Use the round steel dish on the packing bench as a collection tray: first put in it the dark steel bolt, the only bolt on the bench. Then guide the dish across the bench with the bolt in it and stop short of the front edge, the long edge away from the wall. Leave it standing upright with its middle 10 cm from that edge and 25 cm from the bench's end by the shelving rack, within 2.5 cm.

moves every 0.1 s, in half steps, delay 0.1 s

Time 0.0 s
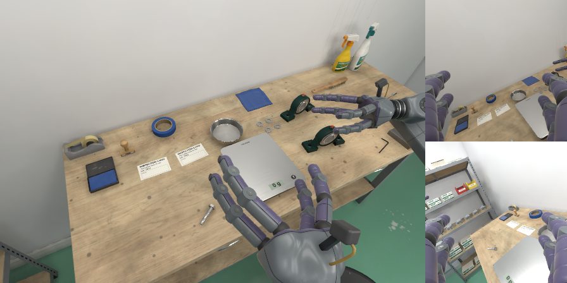C550 R586628383400507500503540592151t522413676i522587676m478587676r478413676e710676311 L523592302481507598592535516151t522588676i522412676m478412676r478588676e584666185

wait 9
R496502499t500501500i500499500m500499500r500501500
R478512488503496497500t500509500i500491500m500491500r500509500 L500498494
R458524478508490492500t500512500i500488500m500488500r500512500 L499496487
R438536468513482489500t500511500i500489500m500489500r500511500 L498496483
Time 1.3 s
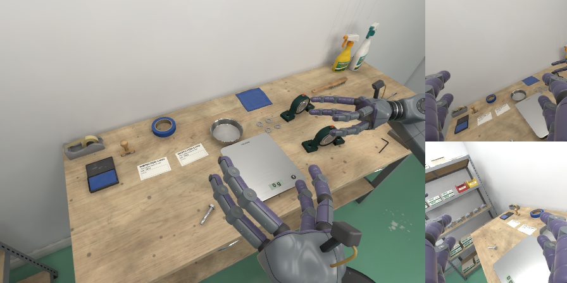C550 R583630381400509498501538593145t522418676i522582676m478582677r478418677e710676312 L523592301480507598592535516151t522588676i522412676m478412676r478588676e585666185

R426542461516478486500t500508499i500490499m500490499r500510499 L499496481
R420546459519474483500t500505500i500489500m500489500r500511500 L499496481
R418546459522472481500t500505500i500489500m500489500r500511500e462514608 L500496479
R418546459522470479500t500506500i500488500m500488500r500512500e448508614 L500496479
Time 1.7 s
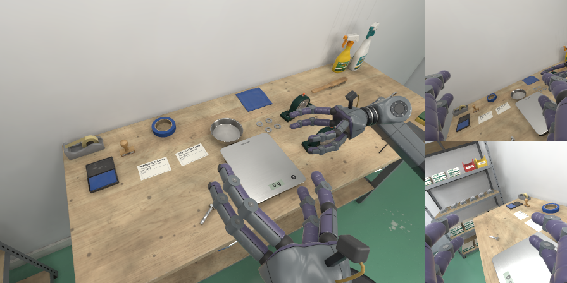C550 R566640372404521482488526596120t522429676i522568676m478568676r478432676e707679329 L523591297480507598592535516151t522588676i522412676m478412676r478588676e585665183

R417546456523468477500t500508500i500489500m500489500r500511500e437500622 L498494477
R415544456525466476500t500508500i500489500m500489500r500511500e425492622 L497492474
R417544456527466476500t500508500i500488500m500488500r500512500e412484617 L499494475
R418542459527466476500t500509500i500488498m500488498r500512498e402476606 L499494475
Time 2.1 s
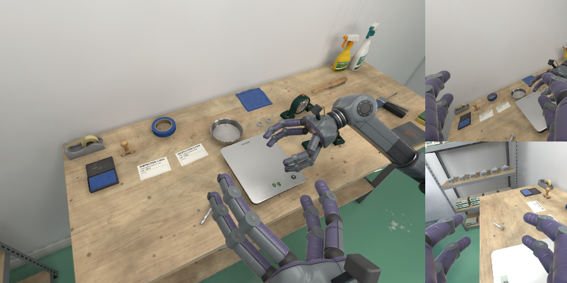C550 R548651361415540466467512594098t522438676i522555676m478555676r478445676e693680354 L523589292480507598592535516151t522588676i522412676m478412676r478588676e587665181

R418542459525466478500t500509500i500488493m500488493r500512493e400462605 L499494475
R422540460525468478500t500509500i500488486m500488486r500512486e401448601 L499494475
R427542463525470478500t500509500i500488482m500488482r500512482 L500496477
R427542465524470480500t500512493i500490487m500490487r500510487 L500494477
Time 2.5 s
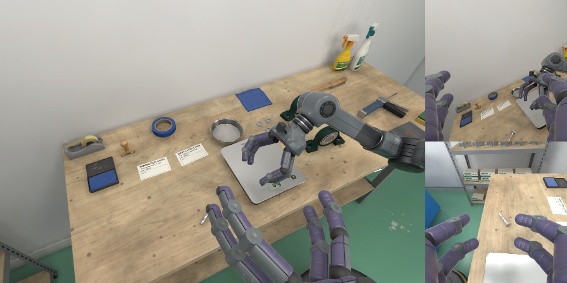C550 R531661352434561457446502584070t522449676i522538666m478538666r478462666e671672377 L522588286480507598592535516151t522588676i522412676m478412676r478588676e588665179

R423546462522470479500t500512488i500497493m500497493r500503493 L498494477
R419550461522470479500t500512483i500498498m500498498r500502498 L498494477
R419556461524470480500t500510487i500499499m500499499r500501499e376466482 L499494475
R423562464524470482500t500509498i500491497m500491497r500509497e384466470 L498494477
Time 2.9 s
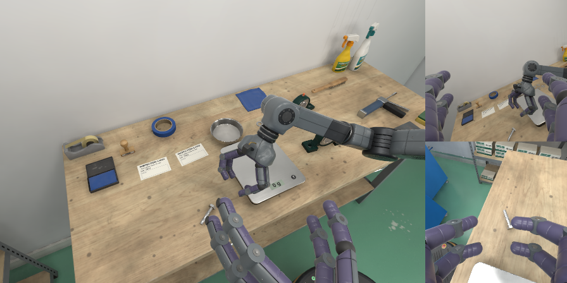C550 R515673344456578456428498569048t522464662i522532656m478532656r478468656e645663382 L522587281480507598592535516151t522588676i522412676m478412676r478588676e589665178

R426566467521472483500t500496506i500499500m500499500r500501500e394462464 L498494477
R430572474519476484500t500498500e405460461 L500494479
R437576480518480486500t500500493e416460458 L501496482
R451572489513486491500t500504494i500496498m500496498r500504498e438470462 L501496482
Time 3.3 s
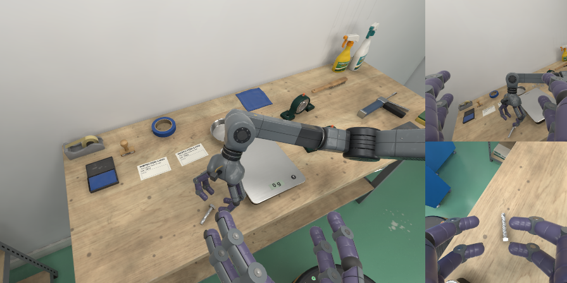C550 R500689338476589461415500553045t522466662i522529656m478529656r478471656e621655374 L522586276480507598592535516151t522588676i522412676m478412676r478588676e590665176

R466558495507494498500t500509496i500487494m500487494r500513494e466486472 L500496484
R482538499t500499500i500499500m500499500r500501500 L501496490
R494514500501500502500t500499499i500505502m500505502r500495502 L501496496
R500502500
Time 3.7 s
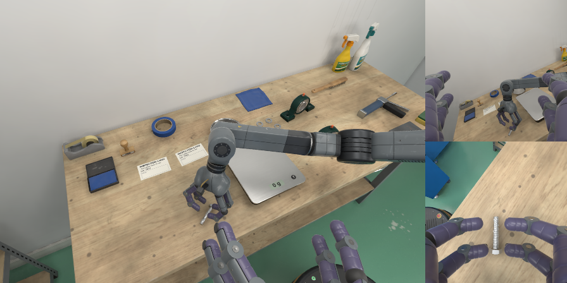C550 R493700337481591464412500548037t522469656i522525654m478525654r478475654e612650367 L522585273480507598592535516151t522588676i522412676m478412676r478588676e590664175

hold
hold
R499518496500502500500t500505500i500495500m500495500r500505500
R498538491t500509500i500495500m500495500r500505500 L502500501
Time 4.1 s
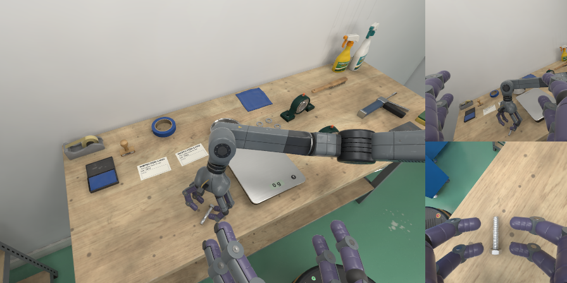C550 R493701337480591464412500548042t522469656i522530656m478530656r478470656e612651367 L522585273480507598592535516151t522588676i522412676m478412676r478588676e590664175

R498546491500502500500t500507500
R499540496i500495500m500495500r500505500
R501534498t500501500
R501526498t500501500
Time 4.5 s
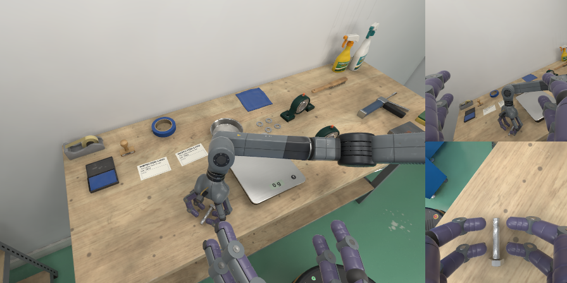C550 R493711335480591465413500549027t522477656i522523656m478523656r478477656e612653365 L522585273481507598592535516151t522588676i522412676m478412676r478588676e590664175

R501514498t500498500i500499500m500499500r500501500
Rt500501499i500496499m500496499r500504499
Rt500500499i500499500m500499500r500501500
Rt500503499i500495498m500495498r500505498 L500500500
Rt500504501i500497501m500497501r500503501
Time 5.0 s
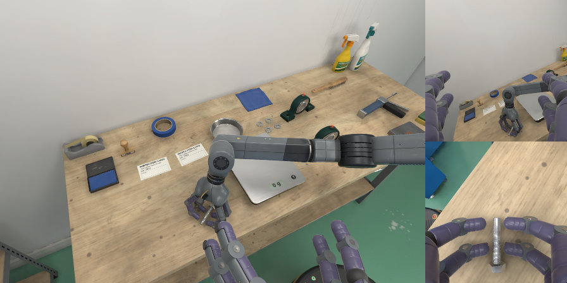C550 R493713335480591465413500549023t522478655i522520655m478520655r478480655e612653365 L522585273481507598592535516151t522588676i522412676m478412676r478588676e590664175

Rt500504501i500496501m500496501r500504501
Rt500504501i500497501m500497501r500503501
Rt500504500i500495500m500495500r500505500
R501498502t500504500i500495500m500495500r500505500
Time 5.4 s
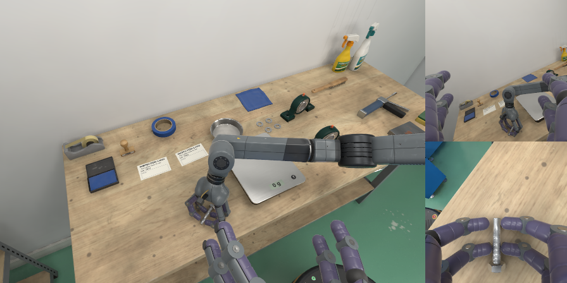C550 R493713335480591465413500549015t522482656i522516656m478516656r478484656e612653365 L522585273481507598592535516151t522588676i522412676m478412676r478588676e590664175

Rt500504500i500495500m500500501r500500501
R500500500t500504500i500495500m500501499r500499499
Rt500504500i500495500m500501499r500499499
R500500500t500504500i500495500r500500499
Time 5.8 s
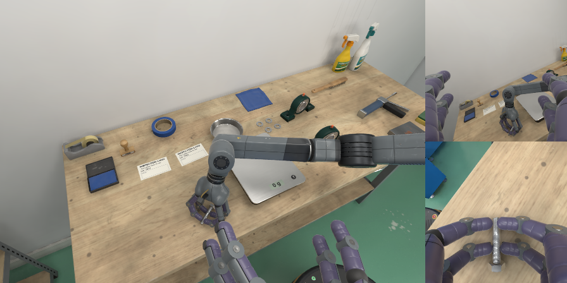C550 R493713335480591465413500549004t522487656i522510656m478516656r478484656e612653365 L522585273481507598592535516151t522588676i522412676m478412676r478588676e590664175

R500498500t500504500
Rt500504500
Rt500504500
Rt500500499i500498499m500498499r500502499
Rt500501498i500495497m500495498r500505498
Rt500503496i500491495m500492496r500508496
Rt500505496i500490494m500491495r500509495
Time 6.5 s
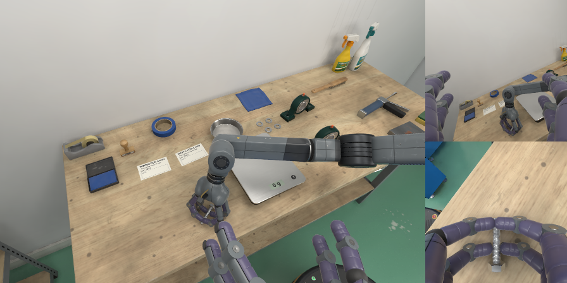C550 R493712335480591465413500549000t522491656i522506656m478515656r478485656e612653365 L522585273481507598592535516151t522588676i522412676m478412676r478588676e590664175

Rt500506496m500491495r500509495
hold
Rt500505497m500492496
Rr500508496
R500494500
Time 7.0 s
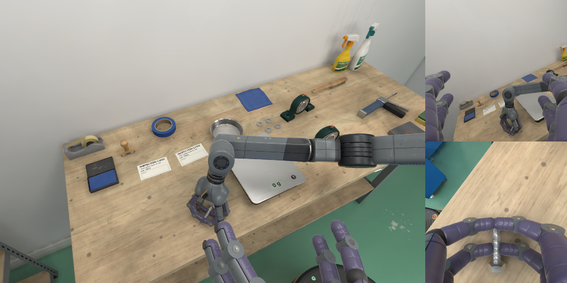C550 R493713335480591465413500549000t522491655i522505655m478514655r478486655e612653365 L522585273481507598592535516151t522588676i522412676m478412676r478588676e590664175

R502488501
R502476501
R502466501
R500452500
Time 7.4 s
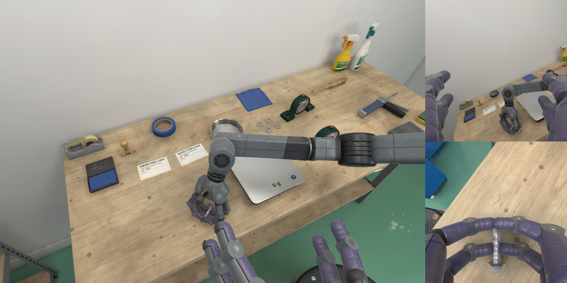C550 R493708335480591465413500549000t522491655i522505655m478514655r478486655e612652366 L522585273481507598592535516151t522588676i522412676m478412676r478588676e590664175

R500444500
R500442500
R500448500
R500470500
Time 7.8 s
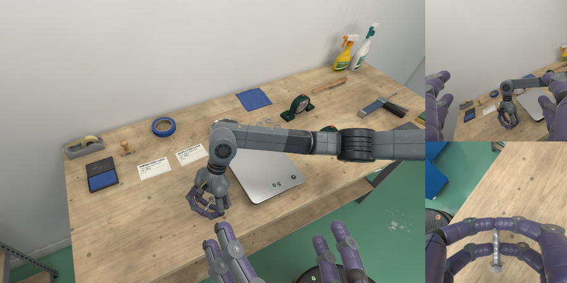C550 R493696335480591465413500549000t522491655i522505655m478514655r478486655e611649369 L522585273481507598592535516151t522588676i522412676m478412676r478588676e590664175

R500490500
hold
hold
hold
R506482522500510500500e510506507
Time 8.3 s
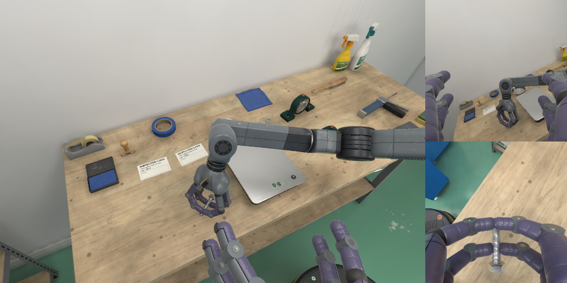C550 R493695335480591465413500549000t522491655i522505655m478514655r478486655e611649369 L522585273481507598592535516151t522588676i522412676m478412676r478588676e590664175

R511466549500522500500
R516460571499536502500
R520460586500544500500
R521464589500548500500
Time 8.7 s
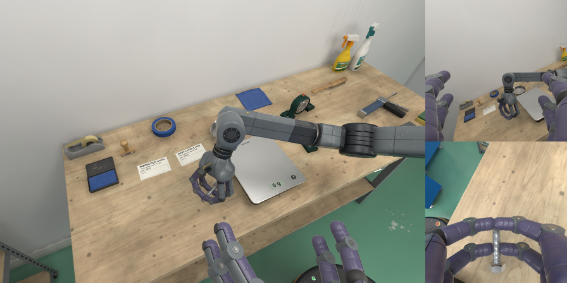C550 R495688347473591470425499566000t522491655i522505655m478514655r478486655e616650374 L522585273481507598592535516151t522588676i522412676m478412676r478588676e590664175

R518472586500550500500e539508532
R517484580500550500500e537510523
R516488577500550500500e535506522
R516492577500550500500e531502521
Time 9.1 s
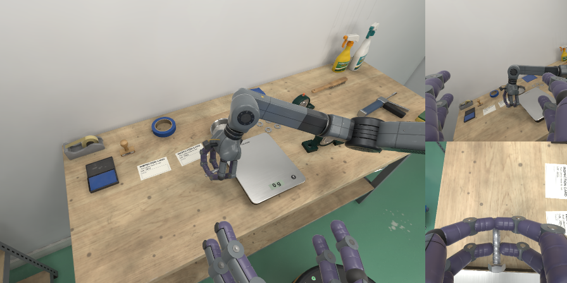C550 R499682368462591483460500591000t522491655i522505655m478514655r478486655e627651383 L522585273481507598592535516151t522588676i522412676m478412676r478588676e590664175

R516496577500550500500e528502518
R517498575500552500500e524502517
R515500573502552501500e521502514
R513498572502550501500e516498511
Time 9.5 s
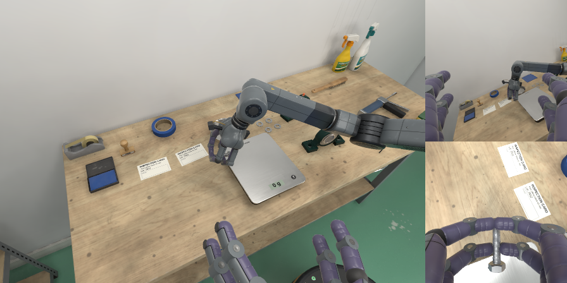C550 R502682384458591497493500600000t522491655i522505655m478514655r478486655e631652386 L522585273481507598592535516151t522588676i522412676m478412676r478588676e591664176

R515498573500550500500e510496509
R517500575500550500500e506496508
R514500577502550501500e504492509
R514502578502550501500e502476521
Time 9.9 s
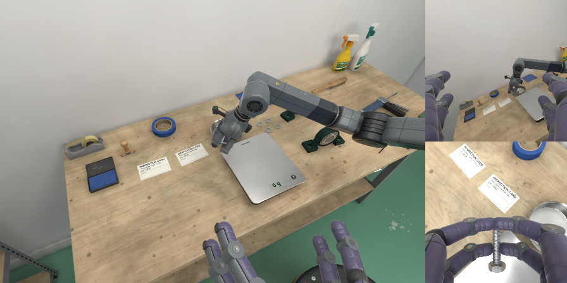C550 R506682403460591515536500593000t522491655i522505655m478514655r478486655e634651388 L522585273481507598592535516151t522588676i522412676m478412676r478588676e591664175

R515506581501550498500e502462532
R517512588500550500500e500462529
R517522590500550500500e499464525
R518538586500546500500e494466521
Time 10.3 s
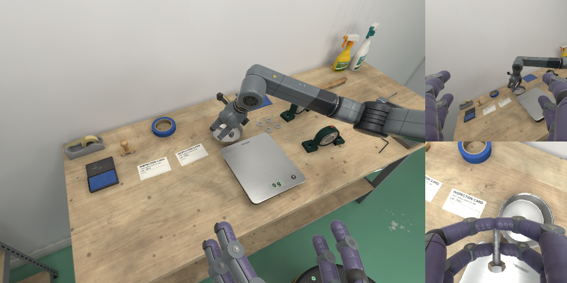C550 R509685420468591527565500576000t522491655i522505655m478514655r478486655e635645393 L522585273480507598592535516151t522588676i522412676m478412676r478588676e591664175

R515546581502540501500e492474512
R512546561502526501500
R508538538
R504524516
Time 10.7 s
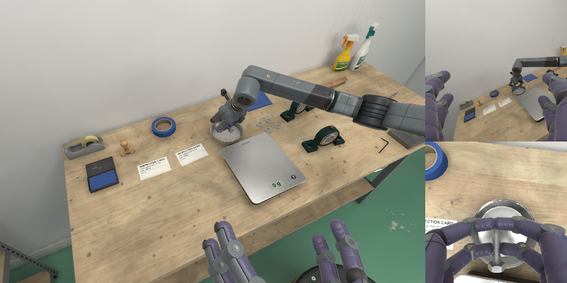C550 R512695437476591534582500558000t522491655i522505655m478514655r478486655e633640396 L522585273480507598592535516151t522588676i522412676m478412676r478588676e591664175

R503506505
hold
R501498498500500500500
hold
hold
